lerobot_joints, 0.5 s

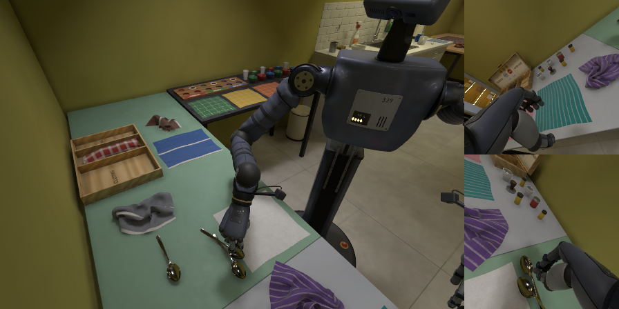R joints 14 37 -17 110 27 -74 23, 530 -276 93, 0 0 -100, 100 6 0, 0, tips 14 45 123, 24 49 125, 5 51 124, -10 43 56, -22 42 51. L joints 36 65 -48 128 37 -60 43, 492 230 188, 17 -1 -99, -94 31 -16, 60, tips 15 -10 124, 21 -84 126, 4 -84 125, -12 -84 121, -27 -87 109. Torso joints 759. Base. Camera 889 -155 732, -73 -30 -61, -40 92 2
{"right_j1.pos": 14.0, "right_j2.pos": 36.9, "right_j3.pos": -17.3, "right_j4.pos": 109.6, "right_j5.pos": 27.0, "right_j6.pos": -74.1, "right_j7.pos": 22.9, "right_grip.pos": 0, "right_thumb_x.pos": 14.2, "right_thumb_y.pos": 45.0, "right_thumb_z.pos": 122.6, "right_index_x.pos": 23.7, "right_index_y.pos": 48.7, "right_index_z.pos": 124.9, "right_middle_x.pos": 5.5, "right_middle_y.pos": 51.2, "right_middle_z.pos": 124.0, "right_ring_x.pos": -10.0, "right_ring_y.pos": 43.0, "right_ring_z.pos": 55.9, "right_little_x.pos": -21.7, "right_little_y.pos": 41.6, "right_little_z.pos": 51.2, "left_j1.pos": 35.7, "left_j2.pos": 65.3, "left_j3.pos": -48.1, "left_j4.pos": 128.3, "left_j5.pos": 36.8, "left_j6.pos": -59.5, "left_j7.pos": 42.5, "left_grip.pos": 62, "left_thumb_x.pos": 15.1, "left_thumb_y.pos": -9.6, "left_thumb_z.pos": 124.5, "left_index_x.pos": 21.0, "left_index_y.pos": -84.2, "left_index_z.pos": 125.7, "left_middle_x.pos": 4.2, "left_middle_y.pos": -84.5, "left_middle_z.pos": 125.4, "left_ring_x.pos": -12.4, "left_ring_y.pos": -84.4, "left_ring_z.pos": 121.3, "left_little_x.pos": -27.5, "left_little_y.pos": -86.9, "left_little_z.pos": 109.1, "t1.pos": 759.3, "forward.pos": 0.0, "left.pos": 0.0, "turn_left.pos": 0.0}

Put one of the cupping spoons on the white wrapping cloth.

{"right_j1.pos": 20.6, "right_j2.pos": 31.2, "right_j3.pos": -23.3, "right_j4.pos": 105.2, "right_j5.pos": 25.5, "right_j6.pos": -74.9, "right_j7.pos": 20.4, "right_grip.pos": 0, "right_thumb_x.pos": 17.2, "right_thumb_y.pos": 54.2, "right_thumb_z.pos": 118.8, "right_index_x.pos": 21.5, "right_index_y.pos": 42.4, "right_index_z.pos": 122.5, "right_middle_x.pos": 5.4, "right_middle_y.pos": 47.3, "right_middle_z.pos": 122.3, "right_ring_x.pos": -10.1, "right_ring_y.pos": 43.3, "right_ring_z.pos": 55.7, "right_little_x.pos": -21.2, "right_little_y.pos": 40.9, "right_little_z.pos": 51.8, "left_j1.pos": 35.5, "left_j2.pos": 65.6, "left_j3.pos": -48.0, "left_j4.pos": 128.4, "left_j5.pos": 36.8, "left_j6.pos": -59.5, "left_j7.pos": 42.8, "left_grip.pos": 62, "left_thumb_x.pos": 15.2, "left_thumb_y.pos": -9.5, "left_thumb_z.pos": 124.5, "left_index_x.pos": 21.0, "left_index_y.pos": -84.4, "left_index_z.pos": 125.7, "left_middle_x.pos": 4.3, "left_middle_y.pos": -84.8, "left_middle_z.pos": 125.3, "left_ring_x.pos": -12.4, "left_ring_y.pos": -84.4, "left_ring_z.pos": 121.2, "left_little_x.pos": -27.8, "left_little_y.pos": -87.3, "left_little_z.pos": 109.0, "t1.pos": 759.3, "forward.pos": 0.0, "left.pos": 0.0, "turn_left.pos": -5.0}
